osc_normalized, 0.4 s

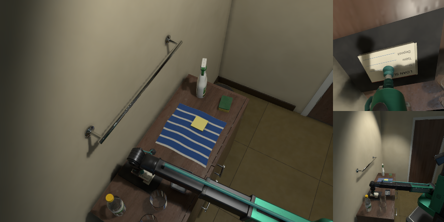R 569 664 820, 0 0 -100, -72 -70 0, 0. Camera 80 594 2062, 55 -9 -83, -24 -97 -5

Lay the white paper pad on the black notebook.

[0.001, 0.001, -0.004, 0.000, 0.000, 0.000, -1.00]
